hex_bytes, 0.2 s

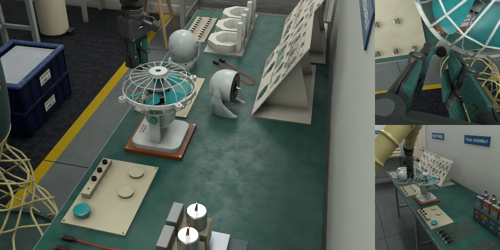R -157 638 1250, 0 100 0, -65 0 -76, 24. Base. Camera 844, 0 57 82, 100 1 0

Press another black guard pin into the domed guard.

7EF7FE6FE800800800C92800800800
